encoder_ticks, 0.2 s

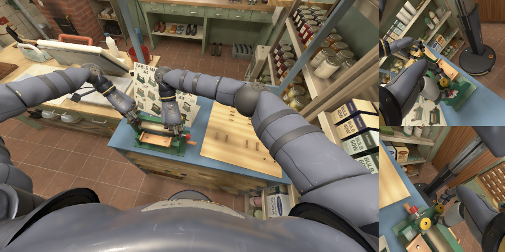R joints 75 -9 -93 56 107 -105 -128, 428 76 224, 0 0 -100, -96 -27 0, 35, tips 15 22 125, 24 72 125, 6 72 126, -10 40 65, -21 40 59. L joints 78 60 -96 84 124 -78 -103, 463 304 225, 0 0 -100, 48 88 0, 36, tips 15 -21 124, 23 -72 126, 6 -72 125, -10 -40 66, -22 -40 58. Torso joints 911. Base. Camera 120 3 747, 52 3 -85, 6 -100 0
2904,1944,995,2681,3263,850,593,35,15,22,125,24,72,125,6,72,126,-10,40,65,-21,40,59,2938,2728,953,3009,3454,1160,879,36,15,-21,124,23,-72,126,6,-72,125,-10,-40,66,-22,-40,58,911,0,0,2048

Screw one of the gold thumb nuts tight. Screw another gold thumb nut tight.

2904,1945,995,2683,3262,851,593,36,15,21,125,23,72,126,6,72,126,-10,40,66,-21,39,60,2937,2730,953,3011,3453,1160,878,36,15,-21,124,23,-72,126,6,-72,125,-10,-40,66,-22,-40,59,911,0,0,2048
